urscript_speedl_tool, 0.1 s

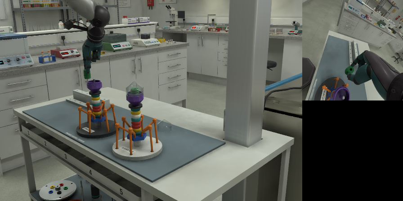R -262 239 1253, -13 99 -4, -33 0 94, 13, tips 15 28 124, 15 66 125, 6 45 62, -10 43 56, -22 42 51. Base. Camera 486, -1 29 96, 100 3 0

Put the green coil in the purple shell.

speedl(in_tool([-0.018, -0.206, -0.110, 0.00, 0.00, 0.00]), a=5)
rq_move(255)
set_thumb([0.000, 0.000, 0.000])
set_index([0.000, 0.000, 0.000])
set_middle([0.000, 0.000, 0.000])
set_ring([0.000, 0.000, 0.000])
set_little([0.000, 0.000, 0.000])
set_base([0.000, 0.000, 0.00])
